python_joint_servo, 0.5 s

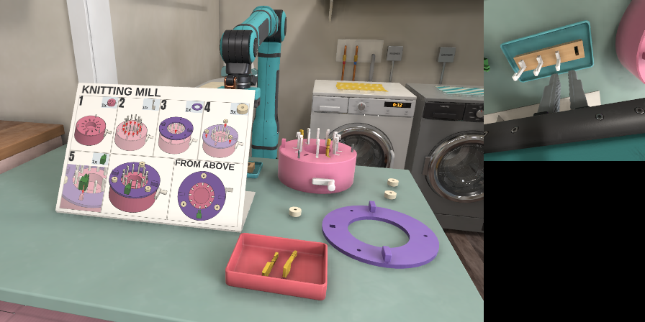R joints 0 -11 111 0 78 0, 549 -1 119, 3 1 -100, 1 100 1, 14. Camera 1497 212 399, -92 -20 -35, -21 98 1
arm.servo_j([0.006, -0.193, 1.934, 0.007, 1.363, 0.002])
arm.gripper.move(0.014)

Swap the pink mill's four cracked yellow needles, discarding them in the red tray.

arm.servo_j([0.025, -0.186, 1.944, -0.001, 1.378, -0.022])
